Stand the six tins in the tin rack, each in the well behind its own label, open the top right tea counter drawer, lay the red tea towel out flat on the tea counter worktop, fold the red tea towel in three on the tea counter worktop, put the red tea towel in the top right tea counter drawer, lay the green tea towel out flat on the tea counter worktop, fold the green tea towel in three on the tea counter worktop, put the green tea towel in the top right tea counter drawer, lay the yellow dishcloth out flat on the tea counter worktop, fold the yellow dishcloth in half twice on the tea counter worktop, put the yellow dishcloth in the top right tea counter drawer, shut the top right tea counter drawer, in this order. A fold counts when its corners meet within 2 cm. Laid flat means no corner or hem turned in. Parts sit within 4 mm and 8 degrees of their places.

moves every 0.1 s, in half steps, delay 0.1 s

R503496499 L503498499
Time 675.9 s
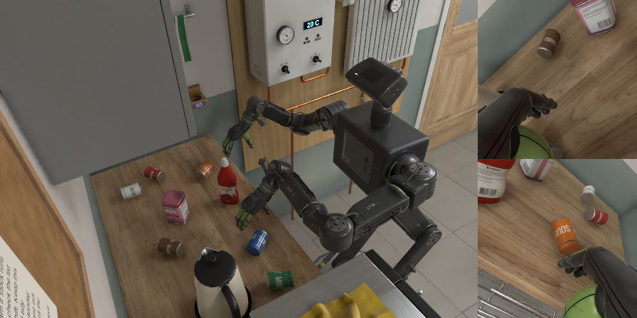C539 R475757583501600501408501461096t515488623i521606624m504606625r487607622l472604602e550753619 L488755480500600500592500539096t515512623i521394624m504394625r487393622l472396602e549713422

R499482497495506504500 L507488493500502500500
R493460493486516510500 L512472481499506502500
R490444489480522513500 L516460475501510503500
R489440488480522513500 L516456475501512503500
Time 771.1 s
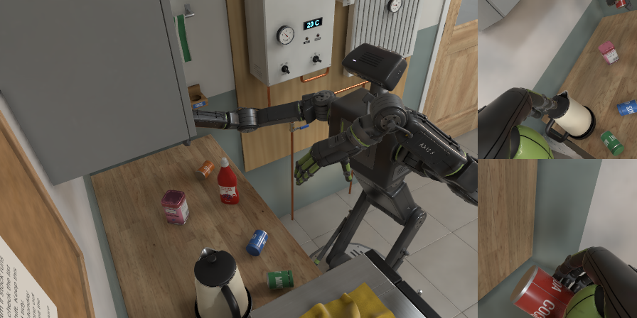C539 R382719564454554570424517437047t515513624i522575625m504575626r487575621l472588610e488712571 L536655419493600501599507487096t515512623i521394624m504394625r487393622l472396602e621657407

Re503514469
hold
R504496500
hold
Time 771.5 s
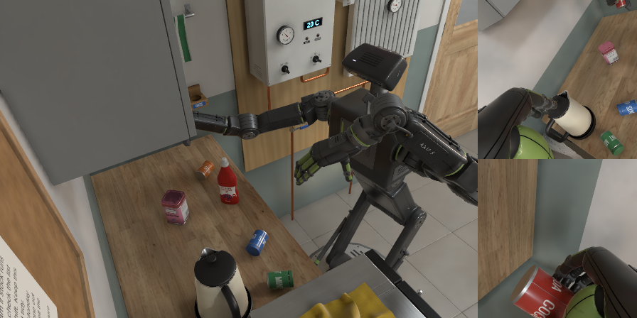C539 R383719563453554570424517437047t515513624i522575625m504575626r487575621l472588610e488714567 L537655419493600501599507487096t515512623i521394624m504394625r487393622l472396602e621657407

hold
hold
R513468513508502510500t503533492i498482495r501496499
R521440527517504522500
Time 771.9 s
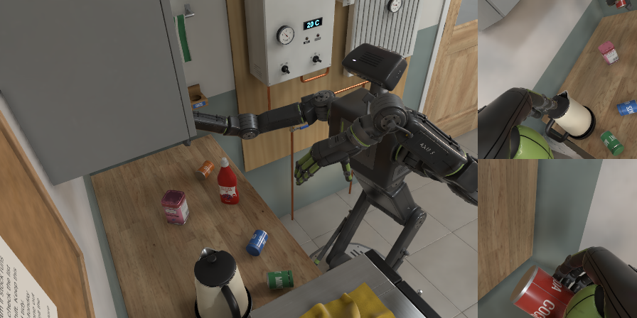C539 R383717565452551572424517438047t516513624i521575625m504575625r487575621l472588610e488715569 L536655419493600501599507487096t515512623i521394624m504394625r487393622l472396602e621657407

R521436542521504527500
R514444549522504528500
R506452555522506528500t500532493i500481496
R501462559521506527500
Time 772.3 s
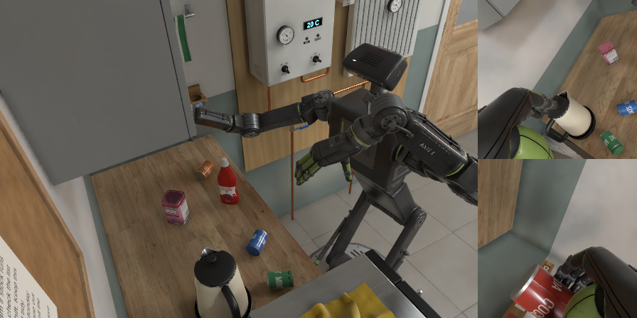C539 R386704575447528580419510442047t517513624i520575625m504575625r488574621l472588610e490720578 L537655420493600501599507487096t515512623i521394624m504394625r487393622l472396602e621657407

R496472563522504525500
R493478568522504525500
R485486580521504527500t499532492r500497500
R481492583518504523500
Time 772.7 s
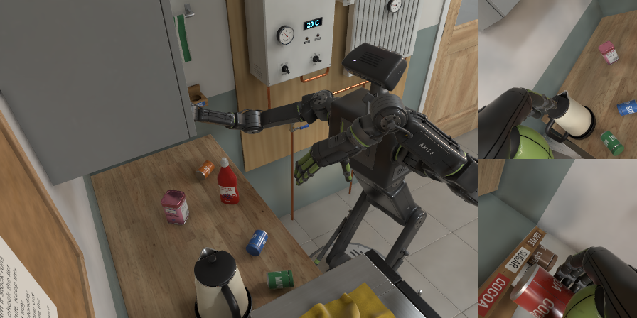C539 R383699590446504584416502446047t517513624i520575625m504575625r488574621l472588610e494722588 L536655419493600501599507487096t515512623i521394624m504394625r487393622l472396602e621657407

R488496554510502514500
R498496518
R503496499502500501500t499532493r500496499
hold
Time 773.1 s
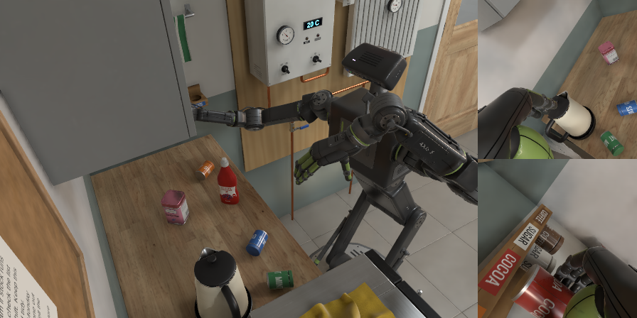C539 R381698597447497584415500447047t517513624i520575625m504575626r487575622l472588610e495722591 L536655420493600501599507487096t515512623i521394624m504394625r487393622l472396602e621657407

hold
R493496519502500497500
R480498539503500492500
R479504546503500492500
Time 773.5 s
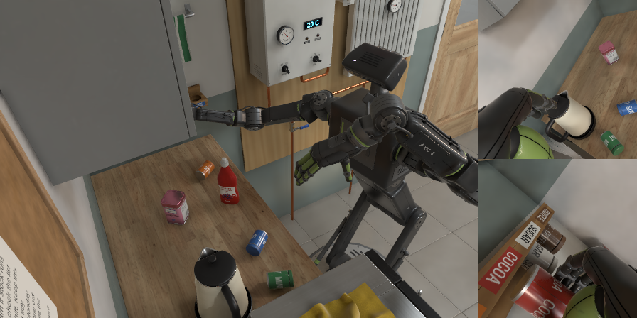C539 R378698601447497585415503447047t516513624i520575625m504575626r487574621l472588610e494720591 L537655419493600501599507487096t515512623i521394624m504394625r487393622l472396602e621657407

R484510537503500495500t498533492
R493506522
hold
hold
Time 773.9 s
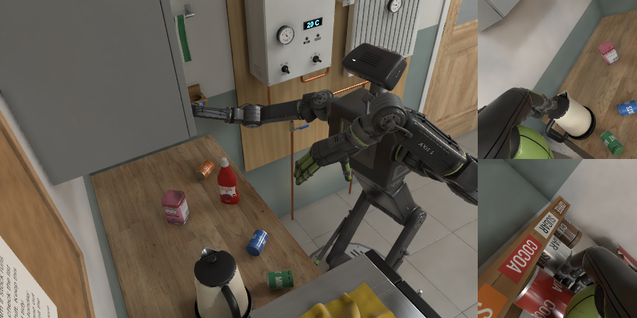C539 R376700607447497585415506447047t515513624i520575625m504575626r487575621l472588610e493718591 L536655420493600501599507487096t515512623i521394624m504394625r487393622l472396602e621657407

hold
hold
hold
R503498499
R503502499
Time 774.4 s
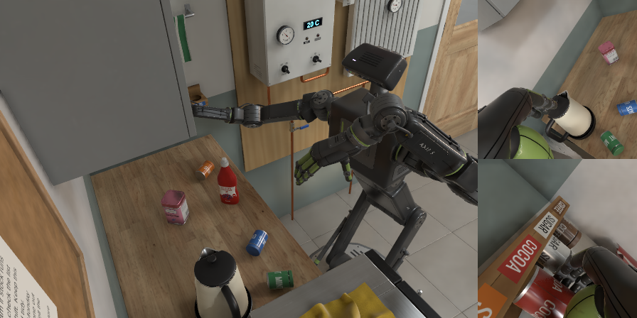C539 R376700607447498585415506447047t515513624i520575625m504575626r487575621l472588610e493718591 L536655420493600501599507487096t515512623i521394624m504394625r487393622l472396602e621657407

R504506498
R504506500
R504506500t501532493i500481496m501490497
R504506500
